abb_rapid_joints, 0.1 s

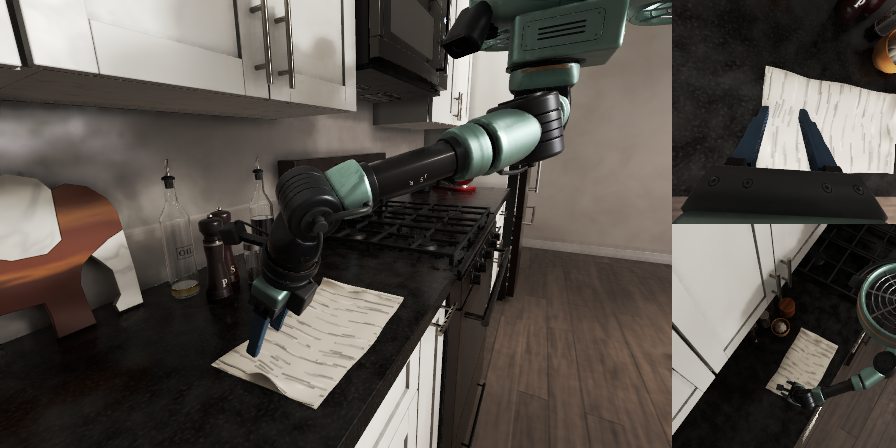R joints -94 84 103 47 57 65 50, 361 501 979, 48 -13 -87, 8 -98 20, 44. Torso joints 679. Camera 46 788 1246, 53 -81 -24, -84 -54 -3
MoveAbsJ [-94.1,83.5,102.7,46.6,56.6,64.8,49.6], vmax, fine, tool0;
g_MoveTo 43.6;
Set_torso [679.2];

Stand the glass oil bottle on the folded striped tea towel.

MoveAbsJ [-100.9,89.9,104.8,64.0,61.2,56.6,40.6], vmax, fine, tool0;
